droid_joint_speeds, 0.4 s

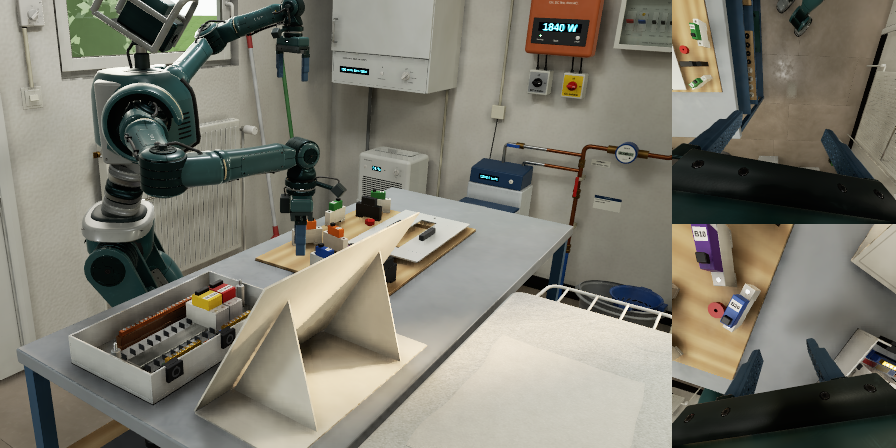R joints 62 79 -63 109 -95 91 32, 395 -403 108, 0 0 -100, -6 -100 0, 62. L joints 139 52 -114 82 -63 109 -117, 447 343 392, 0 0 -100, -57 82 0, 110. Torso joints 425. Base. Camera 248 -1694 624, 16 93 -34, 99 -16 4

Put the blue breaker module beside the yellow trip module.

[0.18, -0.26, -0.12, -0.16, -0.03, 0.08, -0.60, 0.44, 0.00, -0.01, 0.00, -0.02, 0.00, 0.01, -0.01, 0.00, -0.006, 0.000, 0.000, 0.000]
